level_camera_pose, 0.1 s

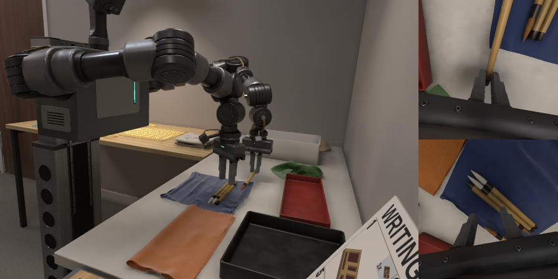R 72 310 838, 0 100 0, -52 0 85, 41. L 194 338 1024, -1 100 -1, -93 0 38, 11. Base. Camera 1161, 1 22 98, 100 -5 0
R518578460500600500448500585041 L549584506499600499407500538011 B500500500

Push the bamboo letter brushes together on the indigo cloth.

R518577458499600500462500593038 L548584506500600499407500538006
